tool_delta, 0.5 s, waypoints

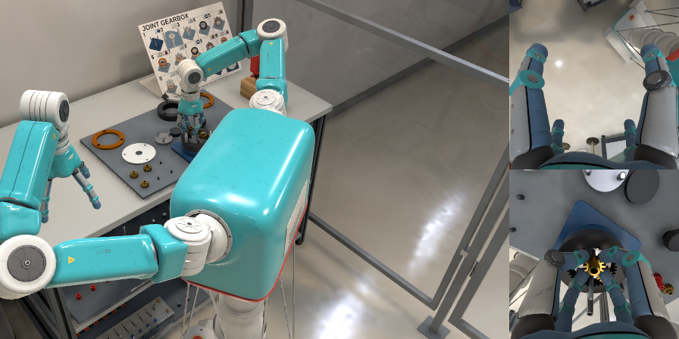R -154 999 1397, 0 100 0, 85 0 53, 21, tips 0 -17 123, 17 0 122, 0 17 122, -17 0 123. L -351 742 777, 0 100 0, 33 0 94, 126, tips 0 73 123, 73 0 123, 0 -73 123, -73 0 123. Base. Camera 1947, 4 64 77, 100 -6 0

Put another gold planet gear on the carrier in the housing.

R499499506500500499485t500506497i492500496m500492496r509500496 L500500500 B500500500
